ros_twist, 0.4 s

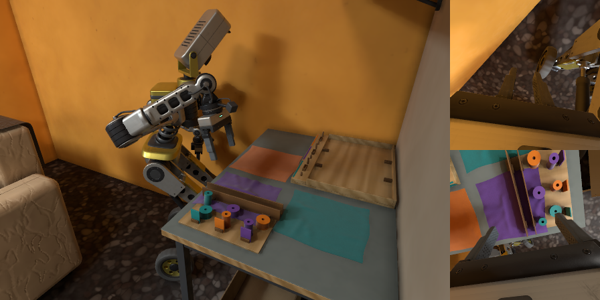R 196 -472 942, 23 -13 -96, -50 -87 0, 105. L 30 288 510, -8 14 -99, 11 -98 -15, 30. Base. Camera 204 -1258 1321, 0 90 -44, 100 0 -1

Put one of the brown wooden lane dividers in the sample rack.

right_twist: {linear: {x: 0.027, y: 0.014, z: -0.161}, angular: {x: -0.10, y: -0.20, z: 0.04}}
right_gripper: {position: 0.025}
left_twist: {linear: {x: 0.000, y: 0.000, z: 0.000}, angular: {x: 0.00, y: 0.00, z: 0.00}}
left_gripper: {position: 0.030}
cmd_vel: {linear: {x: 0.000, y: 0.000}, angular: {z: 0.000}}
